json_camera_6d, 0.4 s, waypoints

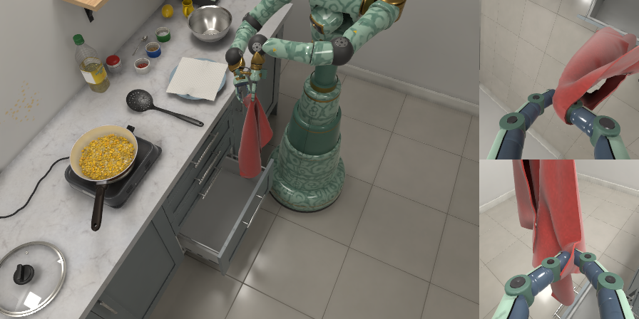R 23 -217 1449, 25 96 -11, -97 24 -11, 0, tips 0 4 95, 0 10 100. L 46 -209 1325, -8 88 46, 13 -45 88, 0, tips 0 1 96, 0 -5 99. Camera 2193, -3 -54 -84
{"right": {"position": [0.023, -0.217, 1.449], "rotation": [0.084, -0.136, -0.987, -0.965, 0.235, -0.114], "gripper": 0.000, "thumb": [0.000, 0.004, 0.095], "index": [0.000, 0.010, 0.100]}, "left": {"position": [0.046, -0.209, 1.325], "rotation": [-0.989, -0.128, 0.078, 0.128, -0.452, 0.883], "gripper": 0.000, "thumb": [0.000, 0.001, 0.096], "index": [0.000, -0.005, 0.099]}}

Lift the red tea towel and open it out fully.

{"right": {"position": [0.033, -0.214, 1.454], "rotation": [0.047, -0.155, -0.987, -0.980, 0.182, -0.076], "gripper": 0.000, "thumb": [0.000, 0.003, 0.093], "index": [0.000, -0.005, 0.092]}, "left": {"position": [0.046, -0.208, 1.322], "rotation": [-0.996, -0.055, 0.073, 0.089, -0.425, 0.901], "gripper": 0.000, "thumb": [0.000, -0.016, 0.086], "index": [0.000, 0.024, 0.078]}}
